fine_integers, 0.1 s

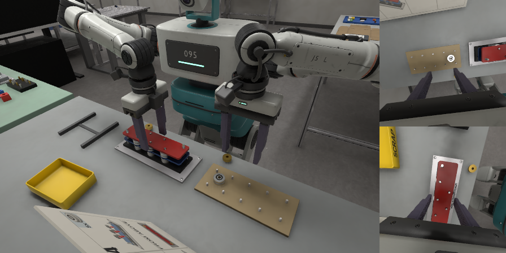R 375 2 69, 0 0 -100, -100 2 0, 72. L 348 267 114, -1 0 -100, -1 -100 0, 70. Base. Camera 741 391 492, -66 -46 -60, -54 84 -5
37544,211,6889,21998,-22385,-5,7211,34849,26740,11352,31393,-227,-142,7012,0,0,0

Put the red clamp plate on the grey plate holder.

37540,214,6893,22002,-22384,11,3387,34849,26733,11350,31401,-252,-115,7012,-17,1,-1
